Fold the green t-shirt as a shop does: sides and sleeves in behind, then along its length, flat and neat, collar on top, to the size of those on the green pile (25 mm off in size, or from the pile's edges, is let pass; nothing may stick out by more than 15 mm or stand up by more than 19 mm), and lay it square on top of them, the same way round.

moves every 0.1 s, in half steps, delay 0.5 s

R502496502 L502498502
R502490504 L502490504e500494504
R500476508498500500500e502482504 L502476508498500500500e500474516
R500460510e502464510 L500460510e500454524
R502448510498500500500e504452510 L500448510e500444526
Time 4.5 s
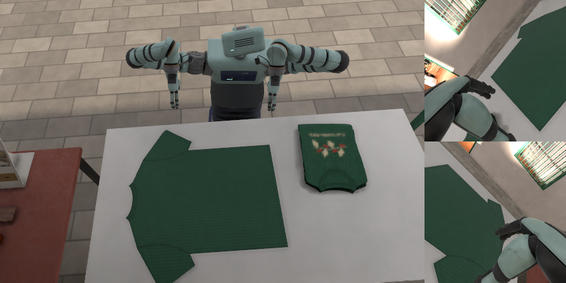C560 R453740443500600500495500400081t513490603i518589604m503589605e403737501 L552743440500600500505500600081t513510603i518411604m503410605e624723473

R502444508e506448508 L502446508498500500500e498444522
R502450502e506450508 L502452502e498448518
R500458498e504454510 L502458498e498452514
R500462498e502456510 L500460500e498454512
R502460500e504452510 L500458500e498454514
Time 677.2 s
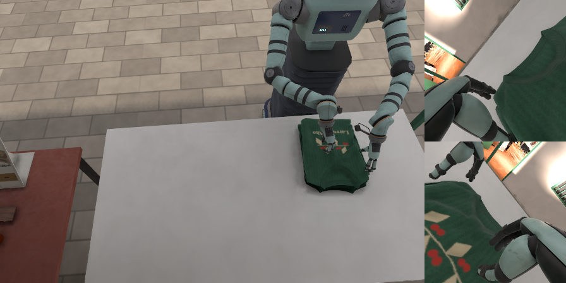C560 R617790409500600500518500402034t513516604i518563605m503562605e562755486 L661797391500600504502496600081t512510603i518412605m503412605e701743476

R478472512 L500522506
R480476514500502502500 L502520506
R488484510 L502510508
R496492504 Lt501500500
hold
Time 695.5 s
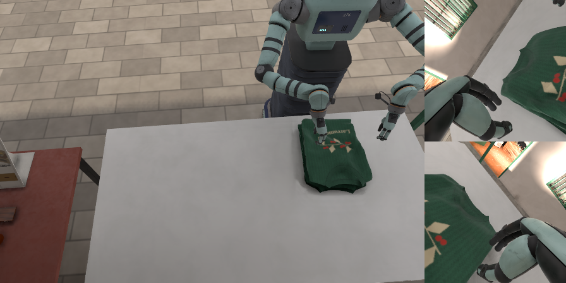C560 R607780414500600501514501401034t513516604i518563605m503562605e552753488 L675777415500600499528501596028t513481604i518440605m504440605e739733487

R502516482498506500500t500486500i500513500m500513500 L478518482500488500500t500514500i500486500m500486500
R504516484498506500500t500483500i500517500m500517500 L478518482500490500500t500518500i500483500m500483500
R504516486500504500500t500481499i500518499m500518500 L480518482500490500500t500519500i500482500m500482500
R502516486500504500500 L482518484500488500500t500516499i500488500m500485499
R502518488498506500500 L480518484500488500500m500490500
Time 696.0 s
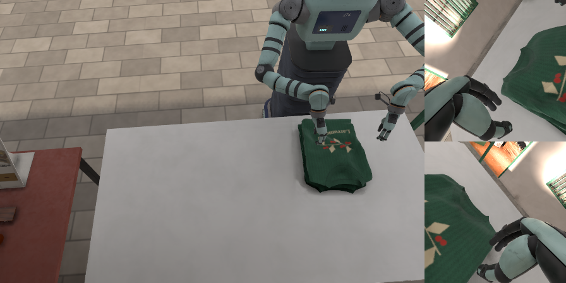C560 R607780413500600501514501401034t513516604i518563605m503563605e552753488 L674778414499600499527501596029t512481604i518440605m504440605e737733486

R502518488498506500500 L480518484500490498500i500496500
R502518488 L482520484500490498500
R502520490500504500500 L482520484498490500500
R502520490500506500500 L482520484498490500500
R502520490 L484522484500490500500
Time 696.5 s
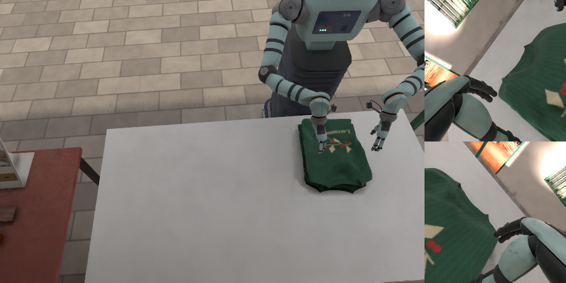C560 R608786408500600501509501400079t513494604i518585605m503585606e556754486 L669784408499600500516500599075t512505605i518417605m504417606e729737482

R502520492500504500500 L484522484500490500500
R500520492500506500500 L484522484500490500500
R500520494 L484522486500490500500
R502522496500502500500 L488524488500492500500
R500522498 L490526492500494500500
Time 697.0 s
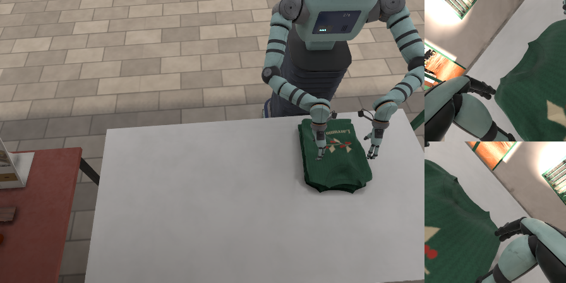C560 R608792404500600501504501400081t513491603i518587605m503587605e560755486 L664790403500600500507500600081t512509604i518413605m504412606e719740479

R500522500 L494528496
R500522502 L498530500
R500520502 L498528502
R500512502 L500516504
hold
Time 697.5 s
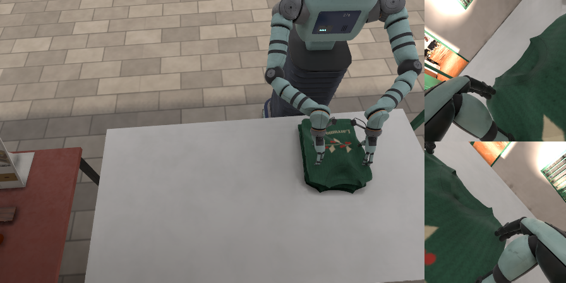C560 R609799401500600501501501400081t513491603i518587605m503587605e564755485 L659798399500600502498498600081t512509604i518413605m504412606e709743477

hold
L500498502
Rm500501500
Lm500501499
hold
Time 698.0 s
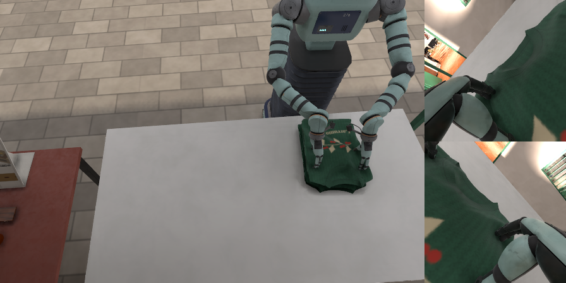C560 R609805401500600501501501400081t513491603i518587605m503587605e566757486 L658805398500600502496498600081t512509604i518413605m504412606e704746478

R500498504
R500500504 L500498504
L500500504
Rm501500500
R500500502 L500500502m499500501
Rt500501500
R500500502i500499500
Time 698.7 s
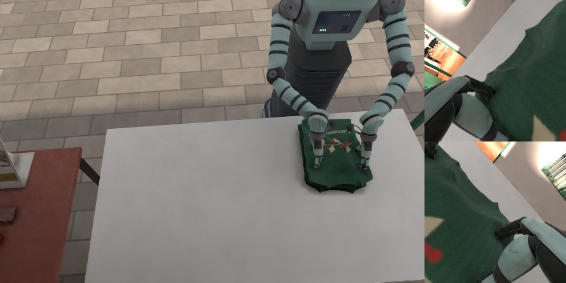C560 R609805401500600501501501400081t513491603i518587605m503588605e566757486 L658806398500600502496498600081t512509604i518413605m504413605e704746478

Ri500498500 L502500502
R500500502t501500500i500497500 Lt501500500
Ri500497501
R500502502i500496502 L500500504t501499500
Ri500494502m499501500
Rt500501499i500493501 Lm501501500
